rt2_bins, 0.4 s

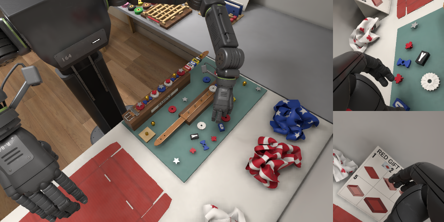R 572 -220 401, 0 0 -100, 100 0 0, 81, tips 13 -10 103, 18 89 104, 3 89 105, -11 90 102, -24 88 86. L 561 226 91, 0 0 -100, -58 81 0, 40, tips 12 -13 104, 20 -65 105, 5 -66 105, -8 -34 55, -18 -33 50. Base. Camera 772 -135 723, -46 31 -83, 67 74 -9

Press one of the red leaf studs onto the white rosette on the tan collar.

0 128 128 128 128 128 128 0 128 128 128 128 128 128 128 128 128 128 128 128 128 128 128 154 100 122 130 129 71 129 128 128 128 128 128 128 128 128 128 128 128 128 128 128 128 128 128 128
